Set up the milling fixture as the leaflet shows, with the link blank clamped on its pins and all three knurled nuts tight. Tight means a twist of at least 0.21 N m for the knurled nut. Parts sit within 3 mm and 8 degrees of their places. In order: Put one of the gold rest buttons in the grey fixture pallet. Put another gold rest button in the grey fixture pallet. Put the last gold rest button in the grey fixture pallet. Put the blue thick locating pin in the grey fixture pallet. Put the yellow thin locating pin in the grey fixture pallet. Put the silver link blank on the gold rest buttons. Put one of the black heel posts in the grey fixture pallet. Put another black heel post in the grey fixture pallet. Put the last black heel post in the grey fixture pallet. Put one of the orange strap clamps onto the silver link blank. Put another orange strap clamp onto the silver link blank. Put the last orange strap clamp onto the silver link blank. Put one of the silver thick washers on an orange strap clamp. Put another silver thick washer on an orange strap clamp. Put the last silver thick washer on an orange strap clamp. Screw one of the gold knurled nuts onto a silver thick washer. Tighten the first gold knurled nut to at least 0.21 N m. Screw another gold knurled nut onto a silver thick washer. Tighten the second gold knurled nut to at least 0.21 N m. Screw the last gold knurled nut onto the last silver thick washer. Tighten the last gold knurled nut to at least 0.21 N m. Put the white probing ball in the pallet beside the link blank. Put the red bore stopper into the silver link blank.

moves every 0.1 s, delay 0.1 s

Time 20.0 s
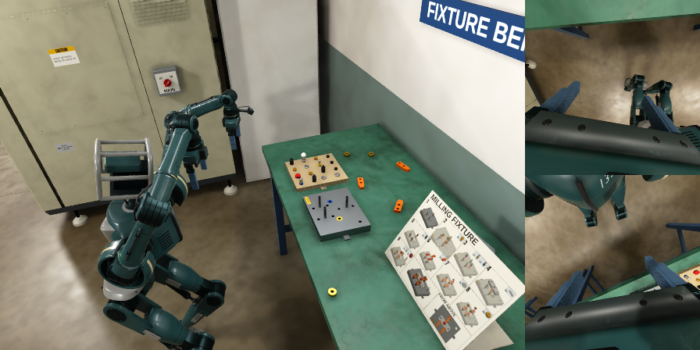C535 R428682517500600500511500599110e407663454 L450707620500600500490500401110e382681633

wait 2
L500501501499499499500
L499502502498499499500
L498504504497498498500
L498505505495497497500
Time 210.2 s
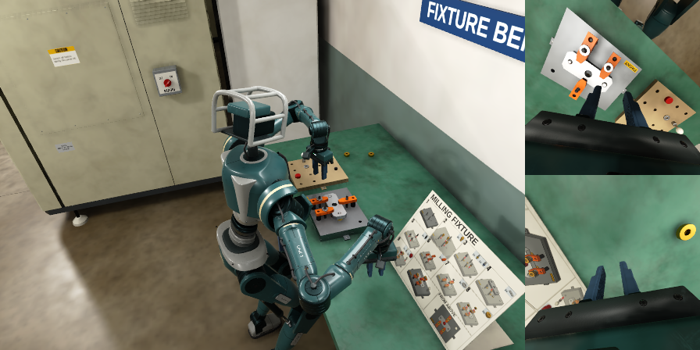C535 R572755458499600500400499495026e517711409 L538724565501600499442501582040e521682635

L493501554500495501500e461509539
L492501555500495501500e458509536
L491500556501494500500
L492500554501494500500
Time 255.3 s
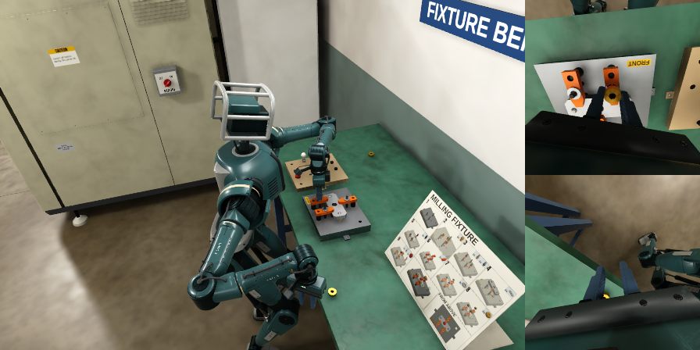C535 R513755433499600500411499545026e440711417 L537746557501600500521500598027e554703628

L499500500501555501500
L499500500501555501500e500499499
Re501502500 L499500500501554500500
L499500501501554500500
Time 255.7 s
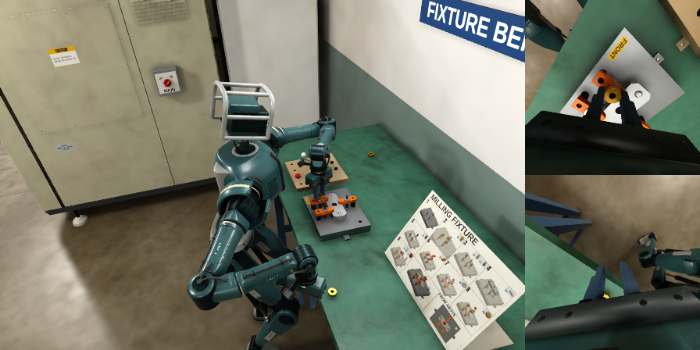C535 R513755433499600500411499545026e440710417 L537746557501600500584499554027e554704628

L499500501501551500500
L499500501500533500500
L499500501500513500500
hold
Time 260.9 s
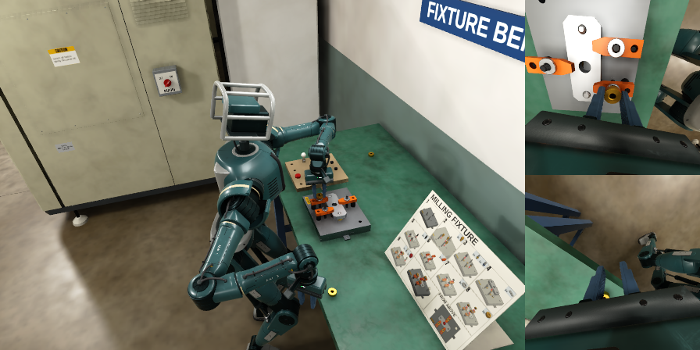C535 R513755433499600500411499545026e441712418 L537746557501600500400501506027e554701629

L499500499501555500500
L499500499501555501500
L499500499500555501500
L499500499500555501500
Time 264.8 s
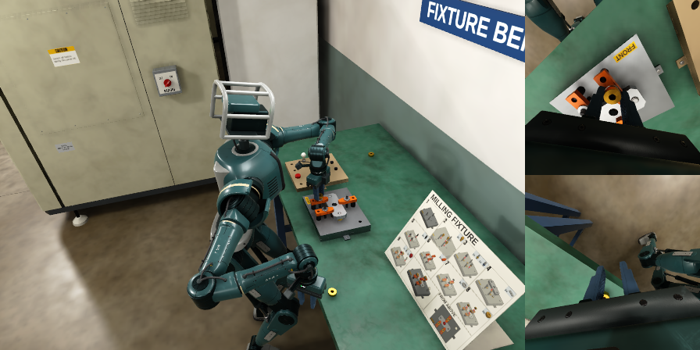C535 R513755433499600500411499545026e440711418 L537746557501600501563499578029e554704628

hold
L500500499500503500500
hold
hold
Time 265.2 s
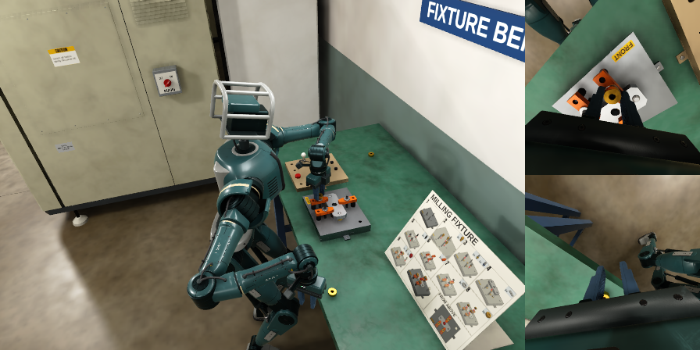C535 R513755433499600500411499545026e440711418 L537746557501600501567499574029e554704628

L500500499500505500500
L500500499500508500500
L499500499500507500500
hold
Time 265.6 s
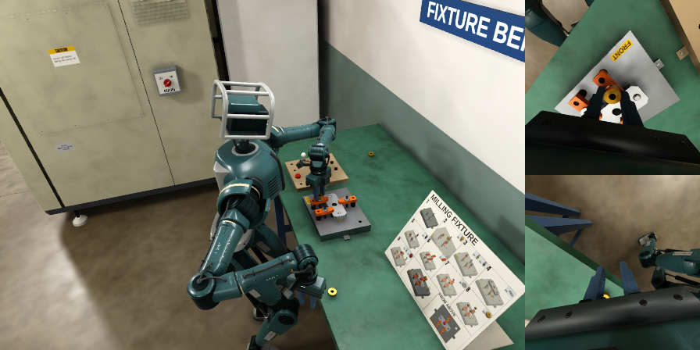C535 R513755433499600500411499545026e440711418 L537746557501600501572499570029e554704628

hold
L499500499499504500500
L499500499500508500500
hold
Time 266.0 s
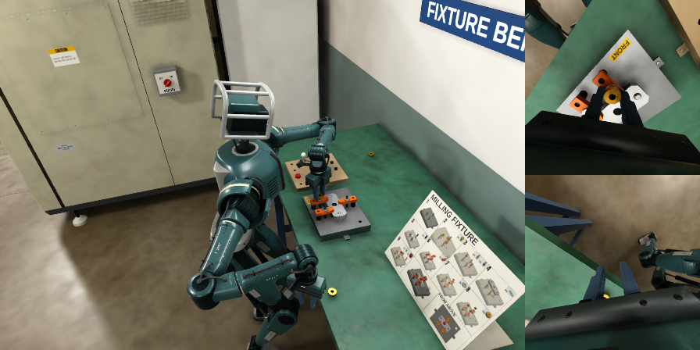C535 R513755433499600500411499545026e440711418 L537746557501600500575499566029e554704628

L500500498500503501500
hold
hold
L500500498499500500514
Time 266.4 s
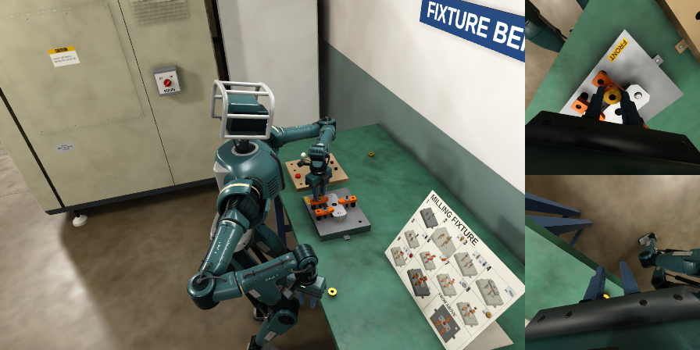C535 R513755433499600500411499545026e440711418 L537746557500600501578499563029e554704628

L500500498499500500509
hold
hold
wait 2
Re501497500
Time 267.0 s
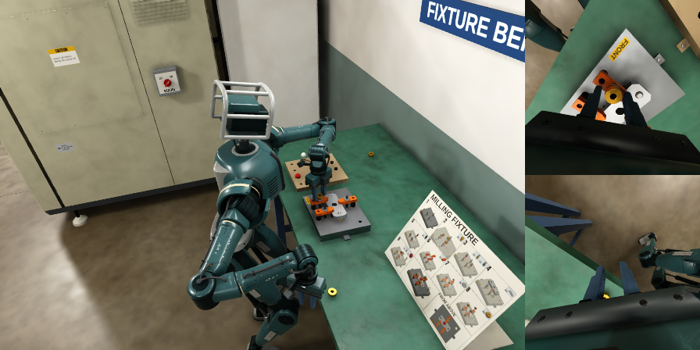C535 R513755433499600500411499545026e440711418 L537746556500600500578500563038e554704628

Re500490499
Re498484498
Re498483498
Re498484498
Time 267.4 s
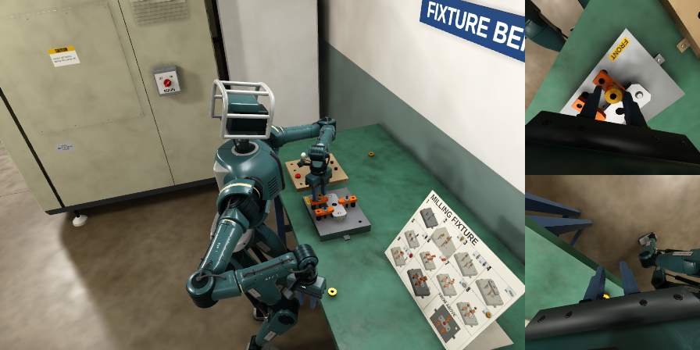C535 R513755433499600500411499545026e440707417 L537746557500600500578500563038e554704628

Re501486499
Re501486499
Re500485499
Re500485500 Le500500499
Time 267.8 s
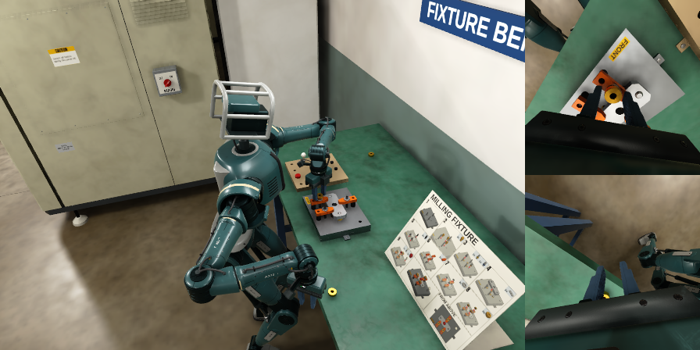C535 R513755433499600500411499545026e440701417 L537746556500600500578500563038e554704628

Re500486500 Le500501499
Re501486501
Re500487500
Re502485501
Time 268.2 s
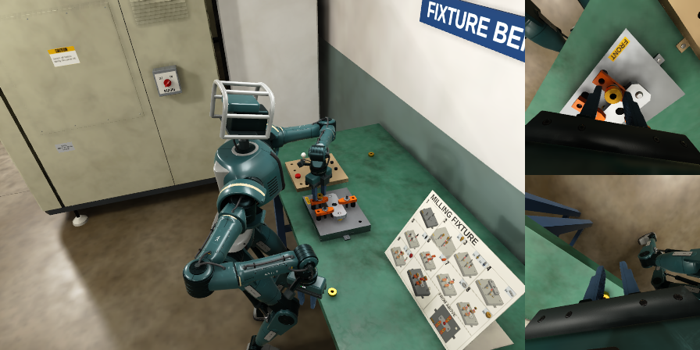C535 R513755433499600500411499545026e440695417 L537746557500600500578500563038e554704628

Re501484501
Re501486501
Re501485501
Re503482502
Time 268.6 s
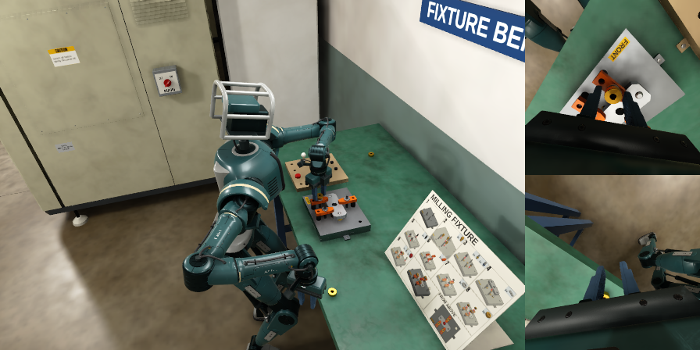C535 R513755433499600500411499545026e441689417 L537746557500600500578500563038e554704628

Re503482502
Re504481503
Re506478504
Re505479504
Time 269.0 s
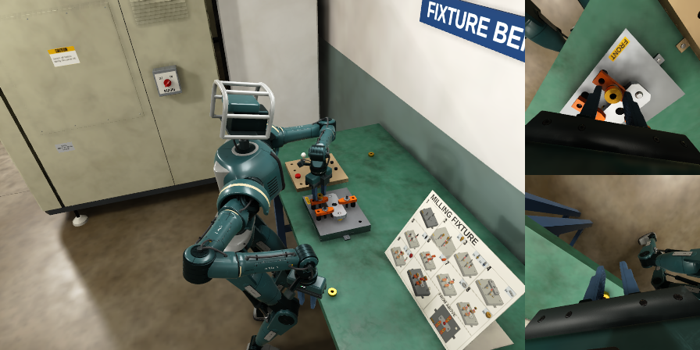C535 R513755433499600500411499545026e442681418 L537746557500600500578500563038e554704628

Re506476505
Re509473507
Re510472508
Re511472509
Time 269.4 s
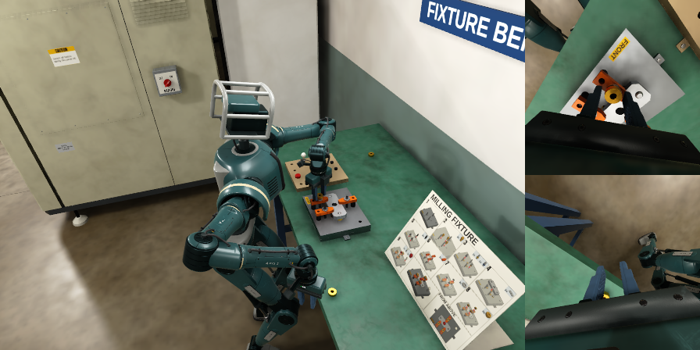C535 R513755433499600500411499545026e445671420 L537746556500600500578500563038e554704628

Re514470511
Re516470513
Re518470515
Re519471517
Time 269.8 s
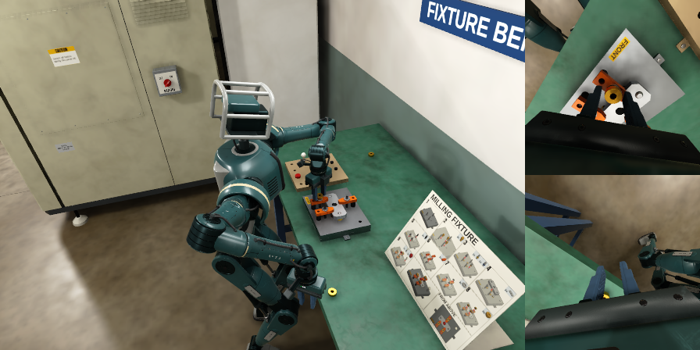C535 R513755433499600500411499545026e451659424 L537746556500600500578500563038e554704628

Re521472518
Re519476516
hold
hold
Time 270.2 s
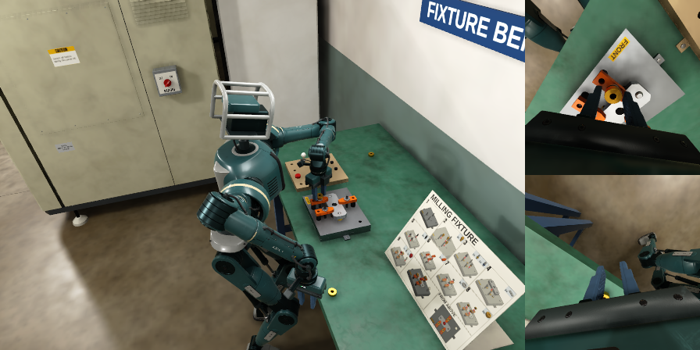C535 R513755433499600500411499545026e460648431 L537746557500600500578500563038e554704628

hold
R509501507500512500519e506505496 L500487501500499500500e500486501
R518502515500524500500e516505496 L501474505500498500500e499470506
R523504519500534500500e525504497 L504465517500493500500e493468519
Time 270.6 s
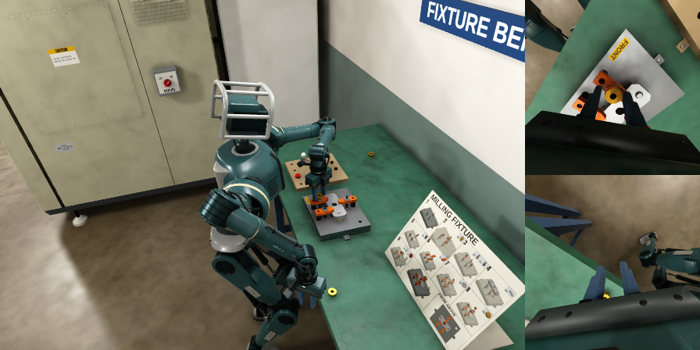C535 R514755434499600500413499550028e461648431 L537745557500600500577500563038e554702628

R524503520500539500500e527503498 L507465532500489500500e485477533
R524502521500542500500e528503500 L509472545500487500500e476488546
R524503521500543500500e526505500 L511482552500486501500e468496552
R524504520500542499500e524508499 L511492555500486501500e461502553
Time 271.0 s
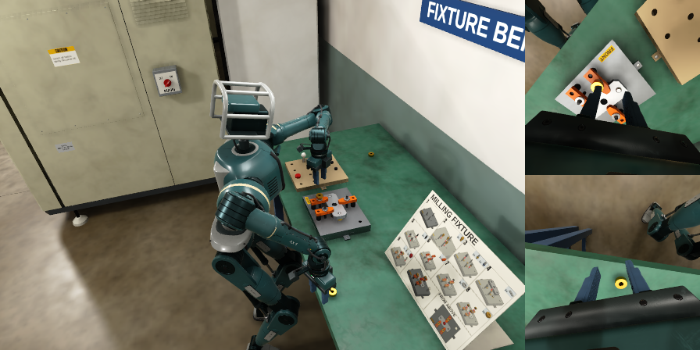C535 R524757442499600500451499587046e472649430 L539731568501600500568500573038e549692641

R523505519500540499500e524508499 L511497557500486500500
R518507516500529500500e522509498 L511500557500486500500
R513508511500515500500e518508499 L512501555501486500500
R507506506 L511501552501487501500
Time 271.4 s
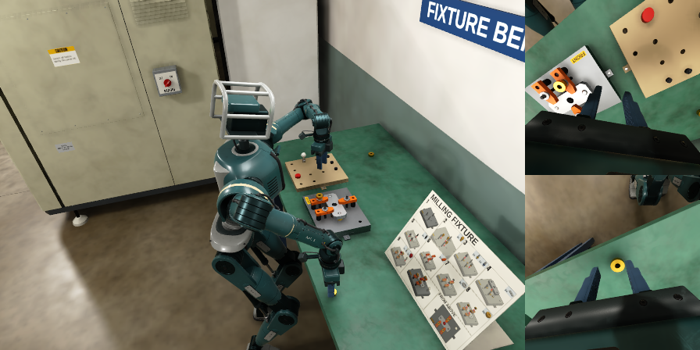C535 R533759449499600500502500600045e483652430 L545729592500600499552501586038e531694663

R503502502 L510501548500488500500
L508505538500491500500
L506507525
L503506512501499500500
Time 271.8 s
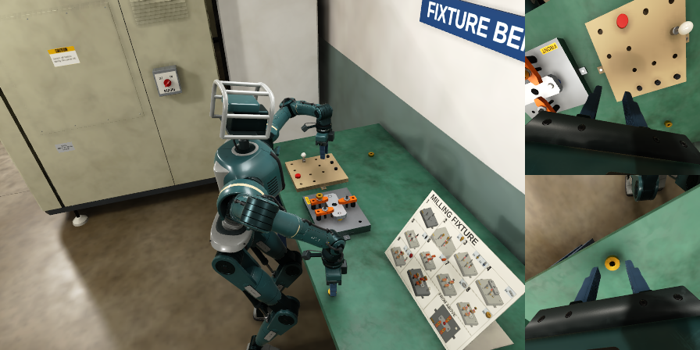C535 R535760451499600500506500600045e486653430 L549730611500600499537501593038e513696674

hold
hold
hold
R500508500
